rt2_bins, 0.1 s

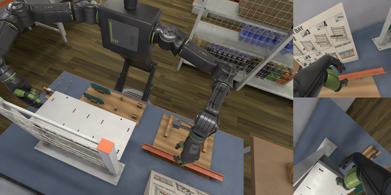R 547 -206 991, 1 92 -39, 4 -39 -92, 30, tips 15 24 124, 23 69 126, 6 69 126, -10 40 66, -22 40 59. L 492 452 943, -16 -22 -96, -93 -28 22, 25, tips 15 -27 124, 23 -67 126, 6 -66 125, -10 -40 66, -21 -39 60. Base. Camera 734 313 1632, -55 -11 -83, -36 93 11

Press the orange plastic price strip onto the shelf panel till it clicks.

0 128 128 128 128 128 128 174 128 128 128 128 128 128 128 128 128 128 128 128 128 128 128 126 134 126 135 123 119 190 128 128 128 128 128 128 128 128 128 128 128 128 128 128 128 128 128 128
